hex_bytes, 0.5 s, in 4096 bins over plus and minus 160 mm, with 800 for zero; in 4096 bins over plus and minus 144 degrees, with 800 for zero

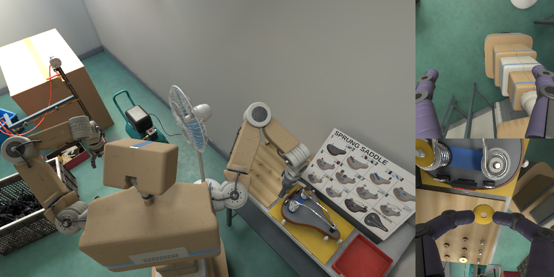R 289 1057 534, 0 100 0, -69 0 -73, 21, tips 0 -21 130, 0 17 131. L -519 939 642, 0 100 0, 99 0 13, 126, tips 0 75 146, 0 -74 147. Base. Camera 1203, -5 77 63, 100 7 0

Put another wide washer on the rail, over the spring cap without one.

ABB8BE86A7FF7FB84DF3180080080080080080080080A7FF800800800000800800800800800800800800800
